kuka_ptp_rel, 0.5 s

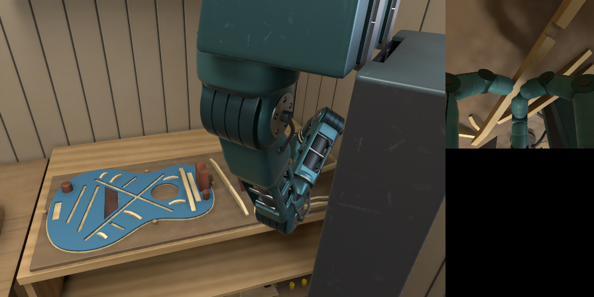R joints 92 22 101 37 -101 128, 131 -431 58, 0 0 -100, -90 43 0, 7, tips 0 -17 136, 9 5 134, -8 5 135. Torso joints 696. Base. Camera -124 366 665, 47 -71 -52, -83 -56 0

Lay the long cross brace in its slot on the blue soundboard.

PTP_REL {A1 -17.43, A2 -7.01, A3 21.13, A4 -2.32, A5 -7.92, A6 14.29}
GRIP(0.0)
SET_middle({middle_x -1.5, middle_y -1.3, middle_z -0.2})
